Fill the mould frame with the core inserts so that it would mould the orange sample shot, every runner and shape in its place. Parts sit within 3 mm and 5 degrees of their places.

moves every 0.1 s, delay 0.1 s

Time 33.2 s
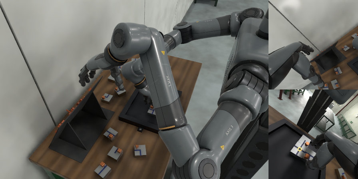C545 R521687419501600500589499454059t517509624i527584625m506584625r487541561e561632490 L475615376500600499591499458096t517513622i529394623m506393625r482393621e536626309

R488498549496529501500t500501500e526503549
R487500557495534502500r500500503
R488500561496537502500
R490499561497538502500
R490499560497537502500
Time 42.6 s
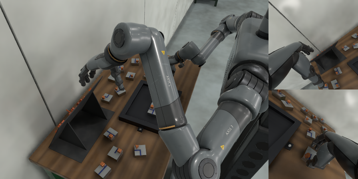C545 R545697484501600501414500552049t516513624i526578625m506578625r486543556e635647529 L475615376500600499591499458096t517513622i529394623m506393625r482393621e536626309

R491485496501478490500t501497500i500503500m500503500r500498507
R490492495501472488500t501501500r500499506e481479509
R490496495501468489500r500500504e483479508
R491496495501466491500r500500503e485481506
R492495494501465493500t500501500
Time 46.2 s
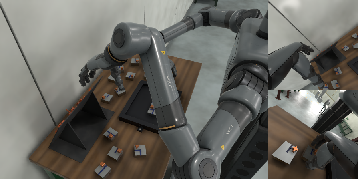C545 R545701483501600499584499446056t517510624i527583625m506583625r487540566e600635529 L475615376500600499591499458096t517513622i529394623m506393625r482393621e536626309

R500502500
hold
hold
Rt500505500i500495500m500495500
hold
Ri500495500m500495500
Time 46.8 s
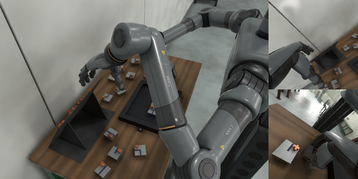C545 R545702483501600499584499446052t517512624i527580625m506580625r487540566e600636528 L475615376500600499591499458096t517513622i529394623m506393625r482393621e536626309

Rt500504500i499495500m500494500
Rt500504500i500495500m500494500
Rt499500500i500499500m500499500
R500500500t501515498i499493499m500493498r500500499
Rt502531492i499485497m500486495r500500497
Rt504541486i498479494m500480492
Rr500500497
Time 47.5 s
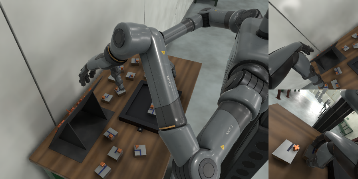C545 R545702483501600499584499446042t517517623i526575625m506575625r487540564e600636528 L475615376500600499591499458096t517513622i529394623m506393625r482393621e536626309

Rt504541486i498477494m500478492r500500497
hold
R500498500r500500497
R500498500
R500492499t505542485r500501497
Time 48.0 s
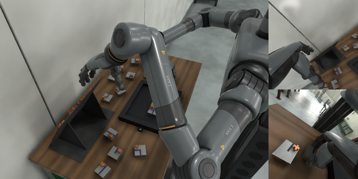C545 R545702483501600499584499446041t516517624i526574625m506575624r487540560e600636528 L475615376500600499591499458096t517513622i529394623m506393625r482393621e536626309

R500483497500501500500
R499473490500504500500
R497464479500510500500t506542485r500501498
R494465465500518500500e495490501
R492474452500525500500e492495498
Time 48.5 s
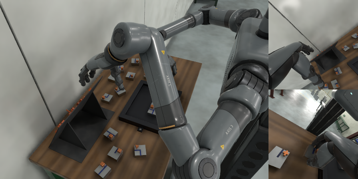C545 R544688474500600499575499434041t516517624i526574625m506575624r487542557e599631529 L475615376500600499591499458096t517513622i529394623m506393625r482393621e536626309

R490485444500529500500e491503495
R488493440499532500500e490508493
R487498437499533500500
R487499437499533501500
R487498437499533501500
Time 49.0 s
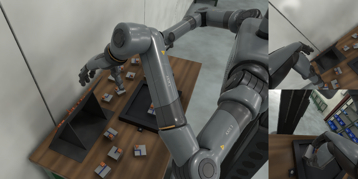C545 R537685443501600500527500404041t516517624i526575625m506575624r486542556e593635525 L475615376500600499591499458096t517513622i529394623m506393625r482393621e536626309

R488498437499533501500
R489499438499533501500
R490499442499531501500
R492499449499526501500
R494501460499520502500
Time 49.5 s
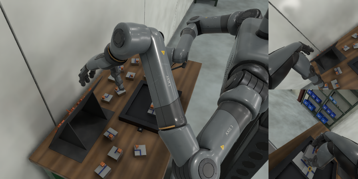C545 R532685413501600500471500404041t516517624i526575625m506575624r486542556e582643513 L475615376500600499591499458096t517513622i529394623m506393625r482393621e536626309

R496503475499513502500
R498506488499507501500
R499505496
hold
R500500500
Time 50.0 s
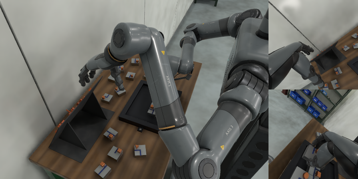C545 R530687406500600499459499409041t516517624i526575625m506575624r486542556e580648508 L475615376500600499591499458096t517513622i529394623m506393625r482393621e536626309

hold
hold
R500499500t507542485m500479493r500501500
R500501499
R500503499
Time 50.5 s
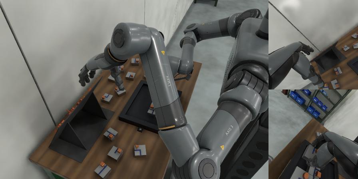C545 R530688406500600499459499409041t518517624i526575625m506574625r486543556e580648508 L475615376500600499591499458096t517513622i529394623m506393625r482393621e536626309

R500504499
R501504500
R501504500
R500504500
R500504499
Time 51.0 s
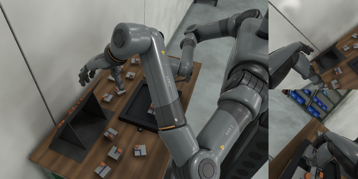C545 R530691406500600499459499409041t518517624i526575625m506574625r486543556e581650507 L475615376500600499591499458096t517513622i529394623m506393625r482393621e536626309

R501504499
R500504500
R498503502
R497503502
R498503501
